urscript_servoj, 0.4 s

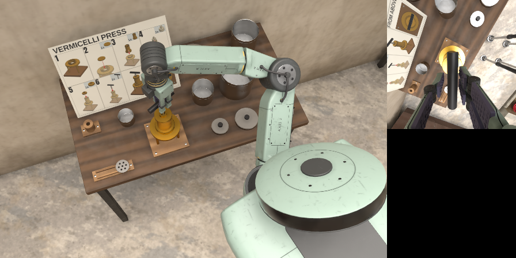R joints 44 120 -68 100 -56 103 143, 637 117 282, 0 0 -100, -97 -23 0, 28. Torso joints 580. Base. Camera 83 326 1419, 34 -20 -92, -51 -86 0
servoj([0.7630, 2.0894, -1.1947, 1.7491, -0.9805, 1.7997, 2.4907])
rq_move(195)
set_torso([0.580])
set_base([0.000, 0.000, 0.0000])

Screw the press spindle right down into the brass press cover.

servoj([0.7982, 2.0844, -1.1768, 1.7749, -0.9748, 1.8018, 2.4865])
rq_move(109)
set_base([0.000, 0.000, -0.0002])
